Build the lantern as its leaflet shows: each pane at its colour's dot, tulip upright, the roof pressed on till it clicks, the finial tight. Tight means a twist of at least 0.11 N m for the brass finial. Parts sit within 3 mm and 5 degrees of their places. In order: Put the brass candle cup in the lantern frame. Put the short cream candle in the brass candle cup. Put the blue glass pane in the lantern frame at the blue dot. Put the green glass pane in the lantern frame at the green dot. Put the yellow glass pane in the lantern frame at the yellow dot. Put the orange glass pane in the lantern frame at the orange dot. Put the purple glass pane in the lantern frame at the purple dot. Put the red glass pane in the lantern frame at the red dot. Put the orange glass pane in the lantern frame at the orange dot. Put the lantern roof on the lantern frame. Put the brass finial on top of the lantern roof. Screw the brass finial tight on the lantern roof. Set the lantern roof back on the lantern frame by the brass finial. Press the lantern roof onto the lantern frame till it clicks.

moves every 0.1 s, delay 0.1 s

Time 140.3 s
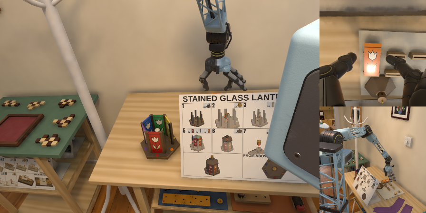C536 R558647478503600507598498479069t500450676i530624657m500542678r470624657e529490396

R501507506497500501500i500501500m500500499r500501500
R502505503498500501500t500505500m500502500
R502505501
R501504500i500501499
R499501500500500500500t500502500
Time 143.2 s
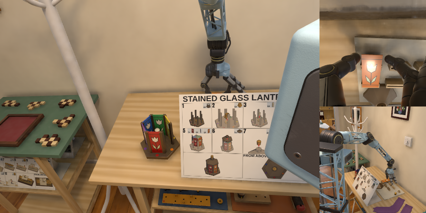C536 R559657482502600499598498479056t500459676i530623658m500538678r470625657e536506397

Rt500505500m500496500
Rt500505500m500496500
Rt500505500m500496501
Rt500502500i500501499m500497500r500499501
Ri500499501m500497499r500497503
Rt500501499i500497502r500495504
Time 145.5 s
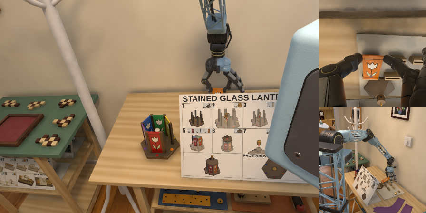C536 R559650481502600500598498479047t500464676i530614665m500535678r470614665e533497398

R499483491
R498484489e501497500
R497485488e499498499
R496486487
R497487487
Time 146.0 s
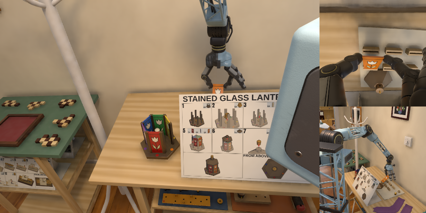C536 R558641476502600500598498480047t500464676i530614665m500535678r470614665e529487397

R498489486
R498490486
R497490484
R497490483
R497492483
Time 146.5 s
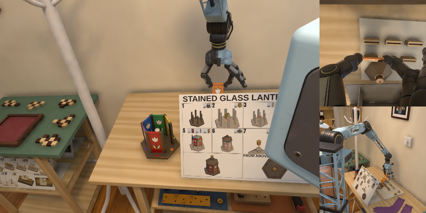C536 R556636470502600500598498480047t500464676i530614665m500535678r470614665e525478395

R497494483
R497495483
R497497484
R497498486
R497499487
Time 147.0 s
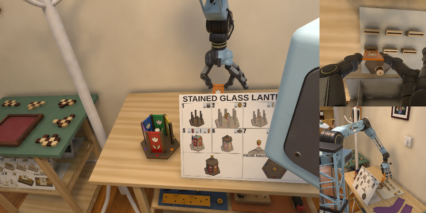C536 R555633462502600500598498480047t500464676i530614665m500535678r470614665e523470393

R498500488
R498500490
R499500492
hold
hold
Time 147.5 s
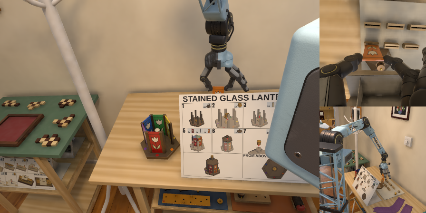C536 R554633457502600500598498480047t500464676i530614665m500535678r470614665e521468392

hold
R499501498
R498502498
R497504498
R498506499
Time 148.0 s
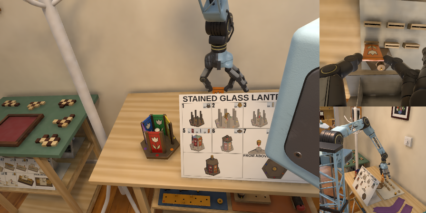C536 R553633457502600500598498480047t500464676i530614665m500535678r470614665e521468392

R499507498
R500506498
R500506498
R500506498
R500506498
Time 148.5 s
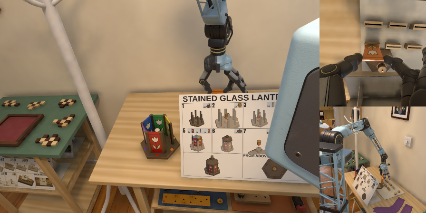C536 R553636457502600499598498480047t500464676i530614665m500535678r470614665e521471393

R500504498
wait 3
Rt500501500m500498500
Rt500501500m500499500
Rt500499500m500501500
hold
Rt500498500m500501500
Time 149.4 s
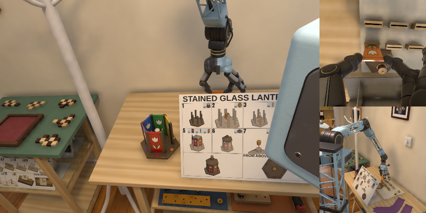C536 R553638457502600500598498480049t500463676i530614665m500536678r470614665e522472393

Rt500498500m500502500
Rt500495500m500505500
Rt500494500i500505496r500505496
Ri500508494m500503500r500507495
Rt500497500i500508494r500507495
Rt500499500i500506496r500505497
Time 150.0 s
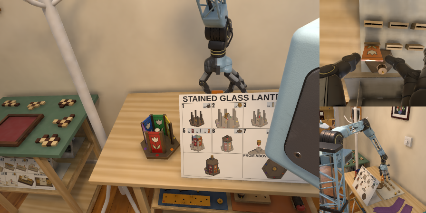C536 R553638457502600500598498480059t500458676i530618662m500540678r470617662e522472393

Rr500504497
Ri500501499r500503498
hold
Ri500502498r500502498
R500499499i500503497
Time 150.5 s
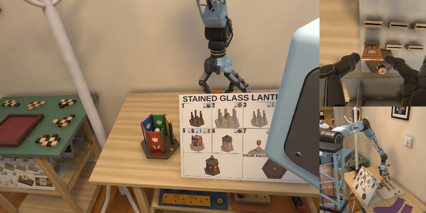C536 R553638457502600500598498480060t500457676i530622659m500540678r470624658e522472393

R500492499
R500483499500499500500t500502500i500503498m500499501
R500472499500494500500t500505500m500496501
R500468498498488500500t500509500m500492500e502490500
R500475500496480499500t500511500m500490500e504498502
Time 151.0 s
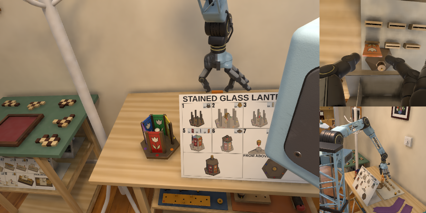C536 R553632457502600499599498483057t500459676i530623658m500539678r470625657e521466392

R500490499495473498500t500512500m500489500e506511505
R500500500494469498500t500512500m500488500e508519507
R499502499494468497500t500512500m500488500
R499501499495467496500t500503499i500498502m500495499r500498502
R498502498496467496500t500501500i500501500r500499500
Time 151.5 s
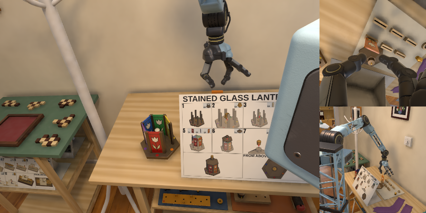C536 R553626457507600493595496530025t500475676i530625657m500523679r470625657e520464391

R498502499496468496500t500503500m500497500r500499500
R499502499497469495500t500503499i500499501m500496499r500499500
R498501499498469494500t500501500i500499500m500500501r500502499
R498501498498469494500t500501500m500500501
R499501498499471495500t500502499i500500499m500497499r500498502
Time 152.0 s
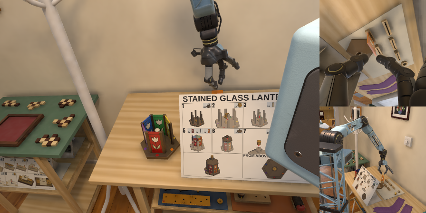C536 R553627457519598494563493577017t500478676i530623659m500518678r470624657e516466389

R500502498499474495500t500501500i500504496m500499500r500499501
R500503498500478495500t500501500i500505496
R499505497500483496500i500505496
R499507498501489498500i500505496
R500509498501494499500
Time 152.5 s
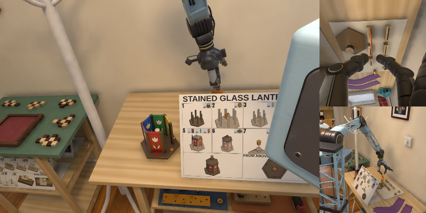C536 R553628457528596502524491597016t500479676i530621660m500518678r470625657e512466387

R500507498500497499500i500502498
hold
hold
Ri500503497
hold
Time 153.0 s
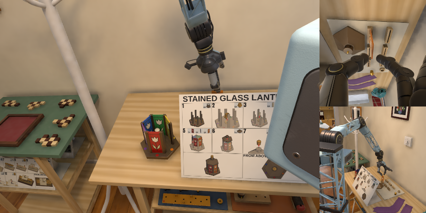C536 R553630457529596504518491598016t500479676i530622659m500518678r470625657e511468386

R500502499
R501507499
R501512499
R501515499
R500514499t500502500i500502498m500496500
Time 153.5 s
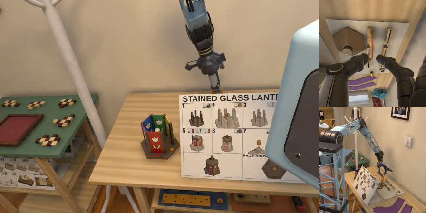C536 R553633457529596504518491598016t500479676i530622659m500518678r470625657e511470387

R500510499t500504500m500495500
R500505499t500504500m500494500
Rt500504500m500494499
Rt500504500m500494499
Rt500504500m500495500
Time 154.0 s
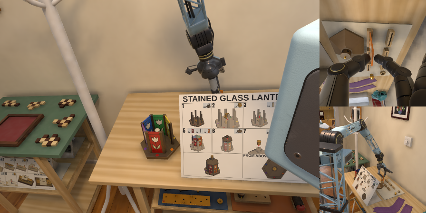C536 R553637458529596504518491598006t500483676i530621660m500512678r470625657e512474388

Rt500504500m500496500
Rt500501500m500498499
Rt500505497i500500499m500491495r500497502
Rt500509495i500496503m500485492r500493506
Rt500510495i500493505m500484492r500493506
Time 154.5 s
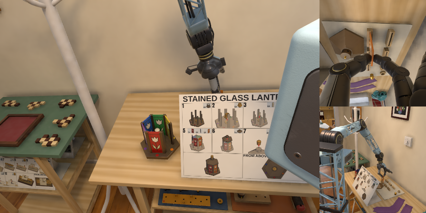C536 R553637458529596504518491598000t500486675i530619662m500508677r470622659e512474388

R500496498t500510496i500494505r500492506e506508504
R500487498i500496503r500492506
R499474498r500492506
R498462498i500498501r500492505
R494454493500498500500r500492505
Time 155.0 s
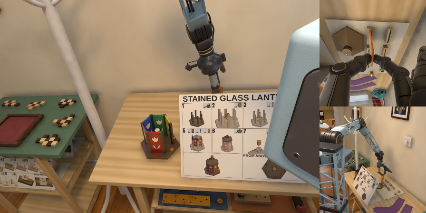C536 R553630457529596504518490598000t500487675i530610669m500508677r470611668e511470386

R487451486500494500500
R479454478500489500500i500496502r500493504
R470462470500484500500i500495503
R464472465500481499500i500495503
R461479463499480499500i500495503r500497501
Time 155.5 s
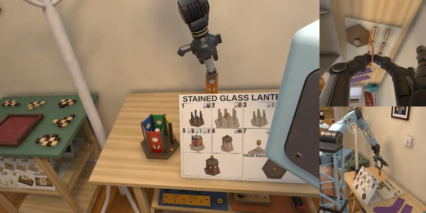C536 R544608448527596510500489599000t500487675i530604672m500508677r470601674e506446378

R460483461499479499500
R459484460500479500500i500498501r500498501
R459485459500479500500r500496501
R459484459500479499500
R460485459499479499500i500499500
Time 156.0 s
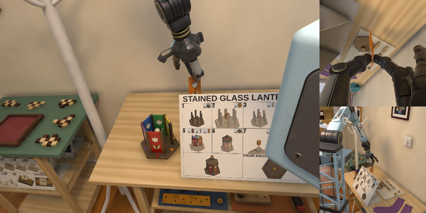C536 R523599430522596519464490593000t500487675i530600674m500508677r470596676e497430361

R460485458500479500500
R460486459500479500500i500498501
R459488459500479500500i500497501
R461497462499480499500
R466510467500483500500
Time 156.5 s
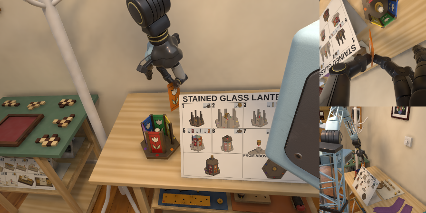C536 R502592410513596526432490573000t500487675i530597675m500508677r470594676e489420343

R475522475500488500500i500498501
R485527485500493500500
R493525493
R498519498500499500500
R500512499
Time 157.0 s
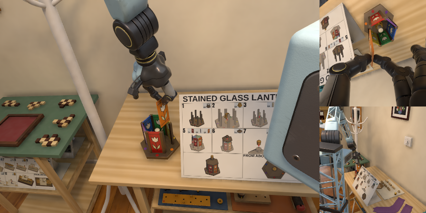C536 R493603402510596528422490561000t500487675i530595676m500508677r470594676e481427338

hold
hold
hold
hold
hold
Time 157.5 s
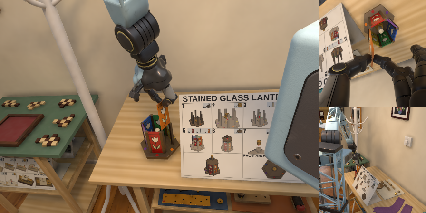C536 R493605402510596528421490561000t500487675i530595676m500508677r470594676e480429339

hold
R499501498
R498502497
hold
hold
hold
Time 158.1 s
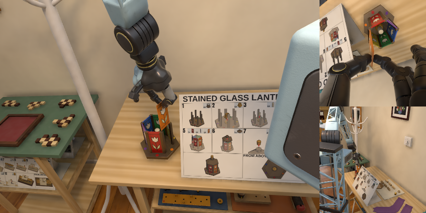C536 R492605402510596528421490561000t500487675i530595676m500508677r470594676e480430339

hold
R501502499
R501503499500499501500
R501505499
R500505499
R500505498
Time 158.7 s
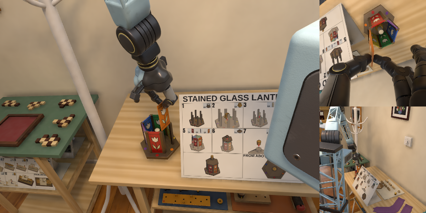C536 R493606402509596528421490560000t500487675i530595676m500508677r470594676e481430340

R499504498
R500505498
R500505498
hold
hold
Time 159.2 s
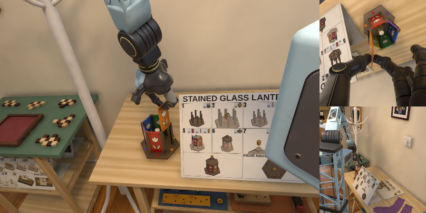C536 R493608402509596528421489560000t500487675i530595676m500508677r470594676e480432341

hold
R500507499
R500514499t500507497m500489495
R500520498500501500500t500505498m500491496
R498521498501503500500t500504499m500494498
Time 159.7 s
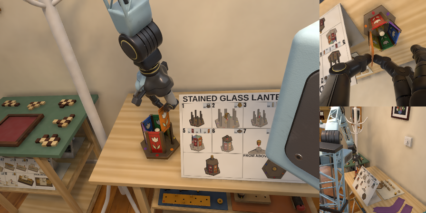C536 R493611402509596528421490561000t500487675i530595676m500508677r470594676e480435342

R499521498501505500500t500503499i500502499m500495498r500502499
R499520497500507500500t500502499i500505497m500496498r500505498
R500520498500507500500t500502499i500508496m500496499r500508497
R500520498500507500500i500509495m500497499r500510496
R500520497500507500500i500509495r500509495
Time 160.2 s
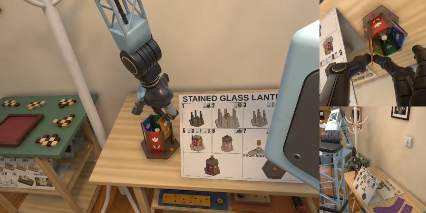C536 R493621402511596527427489567000t500486675i530599674m500509677r470599674e476445343

R500520497500508500500t500501500i500508496r500507496
R499520497500507500500i500507496r500506496
R499519498500507500500i500505497m500496499r500505497
R499516498500506500500r500504497
R500513497501505500500m500497499
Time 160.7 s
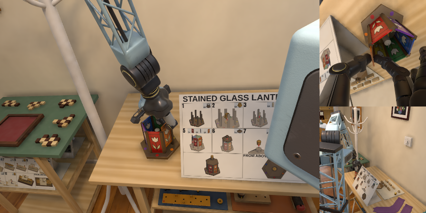C536 R493631402515596525436490576001t500486676i530611668m500510678r470610668e473455343

R500510498501503501500i500499500m500499499r500499500
R500508498500502500500t500499500i500498501m500500499r500498502
hold
Rt500498500m500501500
Rt500498500m500501500
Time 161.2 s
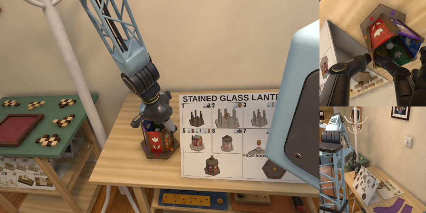C536 R493636402516596525441490580003t500485676i530610668m500512678r470611668e472460343

Rt500496500m500503500
Rt500495500i500505497m500507500r500504497
Rt500497500i500509493m500506500r500508493
Rt500498500i500511492m500503500r500509493
R499496498i500509493r500510492
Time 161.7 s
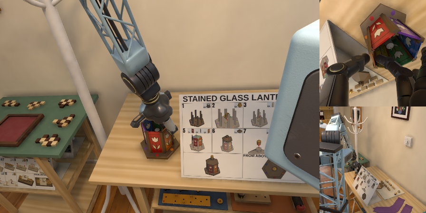C536 R493636402516596525441490580014t500481676i530615665m500518678r470613666e472460343

R499487499i500506495r500507494
R499475499r500504496
R500465498r500502498
R499456498i500503497
R500450498i500504496r500501499
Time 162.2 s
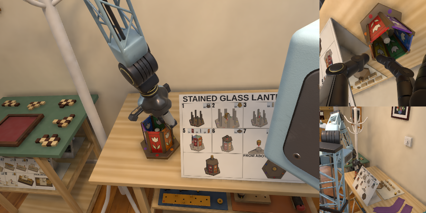C536 R493627402516596525441489580015t500480676i530622660m500518678r470623658e473452341

R501446499
R502444499
R506446502499500500500t500496500i500505496m500503500
R514450508498498501500t500493500m500507500
R525465514498496501500t500490500i500503497m500510500
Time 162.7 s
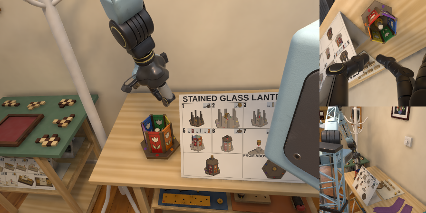C536 R494599402515596525440489579016t500480676i530622659m500519678r470624657e480427335

R532486518497495502500t500489500m500511500e545480549
R536503519496495502500t500491500m500508500e546494558
R536510520496494503500m500505500e551500562
R537514518496494503500
R538515517496495503500
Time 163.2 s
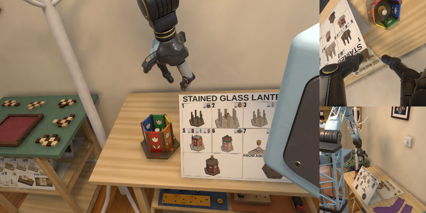C536 R509592411510597521434491574042t500467676i530625656m500531678r470624657e499416352

R536515516496494502500
R534514515496494502500e559512554
R536515517495494503500e561516551
R541518522495494503500e563519549
R546521524495493503500e569523549
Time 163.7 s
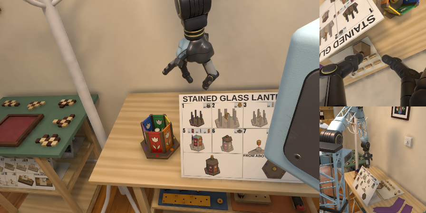C536 R527599420504599515427493568044t500466676i530625656m500532678r470624657e522419374

R548521526495493503500e568525545
R545522523495493503500e563530539
R542528521495493503500e557537536
R535537517496494502500e548545533
R526545512497496502500e536551529
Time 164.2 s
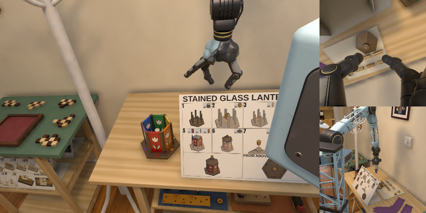C536 R550611432499600505419496558044t500466676i530625656m500532678r470624657e550429392

R515549506498498501500e526555525
R507547501e518553520
R503541499e512547515
R501533498e509539511
R500524499e507530508
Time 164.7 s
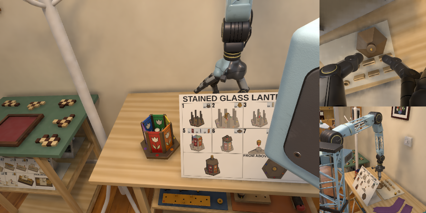C536 R559634436497600501417497555044t500466676i530625656m500532678r470624657e560451402

R500516498e506523506
R500509498e505516504
Re505512503
hold
hold
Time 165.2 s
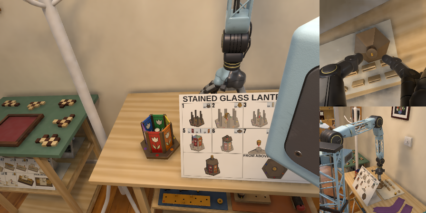C536 R559642436497600502417497555044t500466676i530625656m500532678r470624657e561458404

hold
R499500498500499500500
R499502498
R500507499
R500514499
R500519499
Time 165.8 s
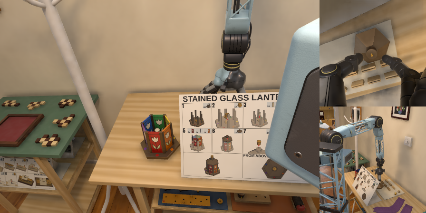C536 R559643436497600502416497554044t500466676i530625656m500532678r470624657e561459404

R500520499t500502500m500498500
R501516500t500505500m500494500
R501511499
R500505500t500505500m500494500
Rt500505500m500494500
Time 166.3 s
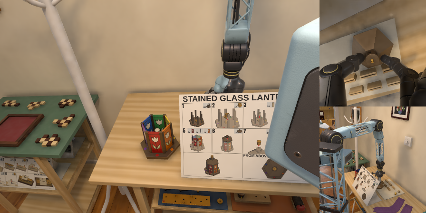C536 R559651436497600501416497555036t500469676i530625656m500528678r470624657e561467405

Rt500505500m500494500
Rt500499500m500494500
Rt500504499i500499501m500493498r500500501
Rt500513496i500493506m500480492r500496503
Rt500522492m500469485r500493506
R499496497t500524490i500493506m500466483r500493506
